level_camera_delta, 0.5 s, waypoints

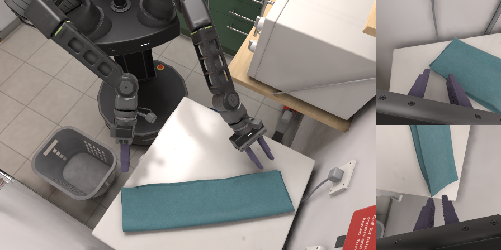R -191 870 280, -7 68 -73, 8 -72 -69, 18. L 274 911 313, 56 63 -53, -77 17 -61, 38. Camera 1810, 1 90 44, 100 -1 0

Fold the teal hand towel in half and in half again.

R500500500500500500500 L502523506481481521503
